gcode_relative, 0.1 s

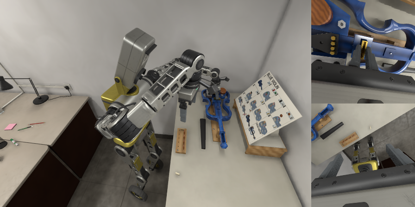R 397 -72 495, 0 0 -100, 0 -100 0, 110. L 452 518 123, 25 -5 -97, 30 -94 13, 13. Base. Camera 524 -513 931, -40 63 -66, 88 47 -9

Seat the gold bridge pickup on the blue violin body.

T2 G91 G1 X0.2 Y0.8 Z-1.7 A0.0 B0.0 C0.0 S0.4
